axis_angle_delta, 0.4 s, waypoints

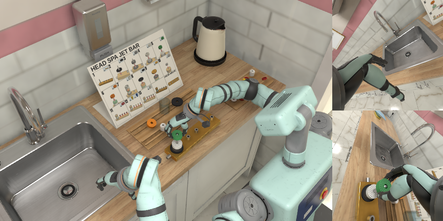R 476 121 119, -1 0 -100, 62 78 0, 33, tips 12 15 105, 20 60 105, 5 61 105. L 356 478 272, 0 1 -100, -91 -42 -1, 81, tips 13 10 103, 18 -89 104, 3 -90 105. Base. Camera -89 690 1118, 50 -46 -73, -68 -73 -1

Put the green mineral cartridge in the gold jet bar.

right position: 0.0 0.1 -3.5; rotation: -0.25 0.85 -0.46 0.1; gripper: 1.8; thumb: 0.1 1.7 -0.3; index: -0.1 -0.8 -0.1; middle: 0.0 -0.8 -0.2
left position: 0.0 0.0 0.0
base: 0.0 0.0 0.0
